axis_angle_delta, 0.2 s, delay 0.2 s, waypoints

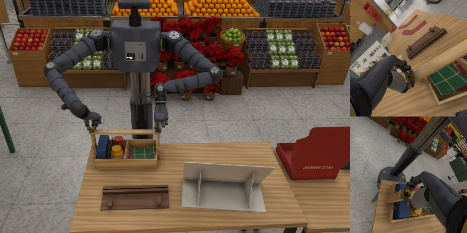R 454 -222 219, 0 -1 -100, -93 38 0, 19, tips 13 29 124, 24 63 125, 6 62 124, -10 40 63, -21 39 57. L 449 142 219, 0 1 -100, -100 -3 0, 18, tips 17 -29 124, 24 -62 125, 5 -64 125, -10 -40 64, -21 -39 57. Base. Camera 1832 193 1231, -83 3 -56, 1 100 2

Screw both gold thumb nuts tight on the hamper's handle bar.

right position: -0.1 -0.1 0.0; rotation: 0.00 0.00 -1.00 44.5; gripper: 0.4; thumb: 0.6 2.8 -1.1; index: -0.3 -1.6 -0.6; middle: -0.1 -1.1 -0.4; ring: 0.0 0.0 -0.3; little: 0.1 0.0 -0.3
left position: -0.1 0.0 0.0; rotation: 0.00 0.01 -1.00 44.6; gripper: 0.3; thumb: -0.1 -2.4 -0.9; index: -0.3 1.3 -0.5; middle: 0.0 1.3 -0.5; ring: 0.0 0.0 -0.5; little: 0.0 0.0 -0.3
base: 0.0 0.0 0.0
